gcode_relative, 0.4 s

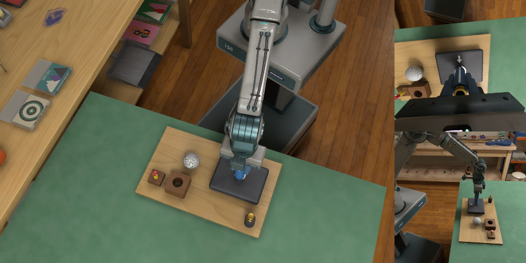R 550 257 106, 0 0 -100, -30 95 0, 28. Camera 980 495 1172, -36 -33 -87, -63 78 -3

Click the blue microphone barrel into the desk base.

G91 G1 X0.0 Y0.0 Z7.0 A0.0 B0.0 C0.0 S0.0
